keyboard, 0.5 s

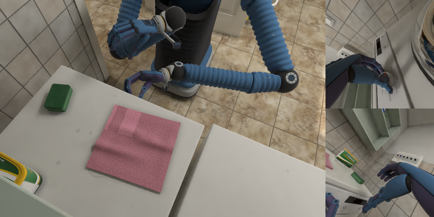R -135 589 539, -71 57 -41, -50 -82 -29, 90, tips 15 -11 143, 23 94 142, 6 94 142, -10 94 138. L -97 732 427, -42 -1 -91, 85 34 -39, 44, tips 17 -11 144, 23 -70 142, 5 -70 142, -11 -66 137. Camera 1508, 2 89 46, 100 -2 0

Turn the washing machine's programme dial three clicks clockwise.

L> s1 k4 l9 x15 thumb -1 0 0
